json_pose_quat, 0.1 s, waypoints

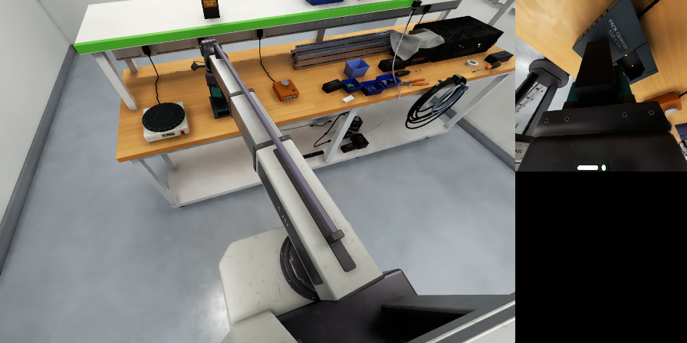R 861 82 937, 0 0 -100, 88 -47 0, 38. Base. Camera 21 149 1517, 51 -16 -84, -30 -95 0
{"arm": {"position": [0.861, 0.082, 0.937], "rotation": [0.001, -0.856, -0.517, 0.001], "gripper": 0.038}, "base": [0.000, 0.000, 0.000]}

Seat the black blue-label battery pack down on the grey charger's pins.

{"arm": {"position": [0.874, 0.062, 0.937], "rotation": [0.001, -0.817, -0.577, 0.001], "gripper": 0.000}}
